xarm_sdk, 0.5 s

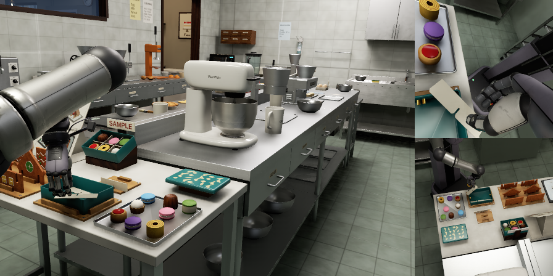R 460 -150 76, 30 -7 -95, -95 -13 -29, 22, tips 12 22 105, 17 57 106, 3 57 105, -10 57 102. Base. Camera -407 -485 441, 97 -2 -25, -1 -100 4
arm.set_servo_cartesian([460.2, -149.8, 75.6, -163.2, -6.2, -84.1])
arm.set_gripper_position(228)
arm.move_thumb(12.3, 22.3, 104.6)
arm.move_index(17.2, 56.5, 105.5)
arm.move_middle(3.1, 56.6, 105.3)
arm.move_ring(-10.1, 56.8, 102.3)
base.move(0.0, 0.0, 0.0)

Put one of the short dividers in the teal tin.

arm.set_servo_cartesian([445.5, -142.8, 67.0, -130.0, -3.0, -84.5])
arm.set_gripper_position(235)
arm.move_thumb(12.1, 22.0, 104.5)
arm.move_index(17.2, 56.8, 105.6)
arm.move_middle(3.1, 57.0, 105.7)
base.move(-0.1, 0.0, 0.0)
